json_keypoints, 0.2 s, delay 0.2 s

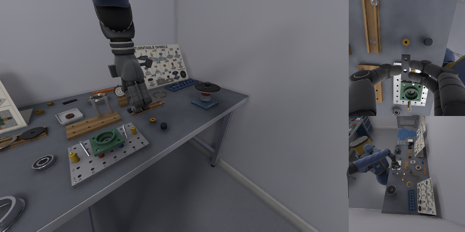R 518 110 102, 4 -1 -100, -80 -61 -3, 12, tips 0 -21 159, 15 13 161, -15 13 161. Base. Head -3 34. Camera 142 -7 316, 83 -4 -56, -5 -100 0
{"arm": {"points": [513.4, 111.4, 222.1, 530.9, 120.0, 102.6, 505.2, 100.4, 101.8], "thumb": [0.0, -21.3, 159.0], "index": [15.2, 13.3, 160.7], "middle": [-15.2, 13.5, 160.7]}, "base": [0.0, 0.0, 0.000], "head": [-0.053, 0.594]}

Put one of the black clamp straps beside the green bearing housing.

{"arm": {"points": [467.1, 133.8, 219.4, 478.9, 138.8, 99.7, 463.0, 126.7, 99.3], "thumb": [0.0, -16.7, 157.0], "index": [15.2, 9.5, 158.8], "middle": [-15.2, 10.1, 158.6]}, "base": [-0.1, 0.2, 0.000]}
